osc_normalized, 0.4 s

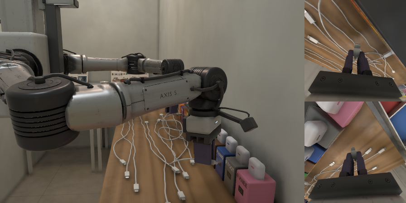R 556 -422 92, 4 -3 -100, -57 -82 0, 12. L 547 26 94, 0 0 -100, 55 -84 0, 15. Base. Camera 392 -934 333, 8 98 -21, 100 -8 1

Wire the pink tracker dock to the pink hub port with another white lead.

[0.011, -0.188, -0.011, 0.002, -0.009, 0.451, 1.00, -0.004, -0.445, -0.001, -0.007, -0.007, -0.475, 1.00, 0.000, 0.000, 0.000]
